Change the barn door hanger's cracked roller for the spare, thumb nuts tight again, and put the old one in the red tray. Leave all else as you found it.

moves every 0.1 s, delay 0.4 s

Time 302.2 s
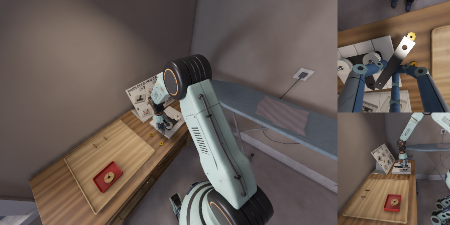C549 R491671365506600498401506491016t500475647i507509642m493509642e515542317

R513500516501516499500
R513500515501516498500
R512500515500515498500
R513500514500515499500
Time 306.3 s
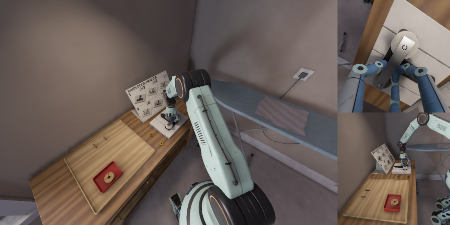C549 R511682388510599493424513564016t500475647i507509642m493509642e523560332

R500499500
R500499500
hold
hold
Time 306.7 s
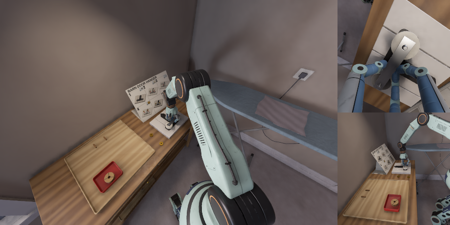C549 R511683388511599493424513564016t500475647i507509642m493509642e523561333

hold
hold
R500500500t500513495i495493496m505494496
Rt500505499i498498499m502498499
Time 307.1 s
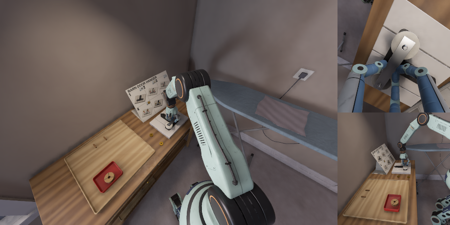C549 R511682388511599493424513564016t500475647i507509642m493509642e523561333

Rt500499500i501500500m499500500
Rt500497500i503501500m497501500
Rt500496499i504502500m496502500
hold
Rt500498500
Rt500502500i507502502m493502502
Ri509502503m491502503
Ri510502504m490502504
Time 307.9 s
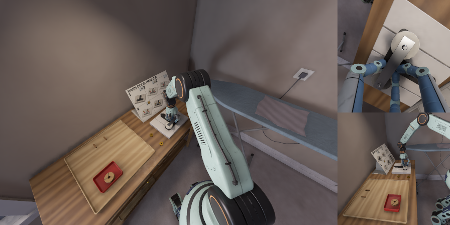C549 R511682388511599493424513564022t500471647i509511642m491511642e524561333

Ri508501503m492501503
hold
hold
R500495500
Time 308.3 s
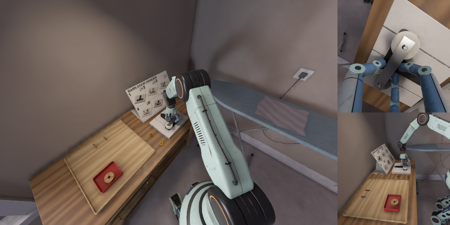C549 R511682388511599493424513564030t500471647i515513643m485512643e523561333

R500490500
R500486500
R500485499
R499484498m499501500
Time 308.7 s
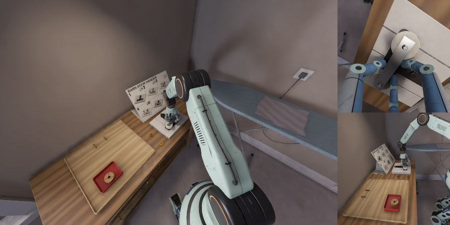C549 R511682388511599493424513564038t500472647i523513646m477513646e523561333

R498484496500498501500t500499500i502501500m498501500
R496485492500494501500
R495488487500491501500i502501500m498501500
R492493483500489501500t500499500
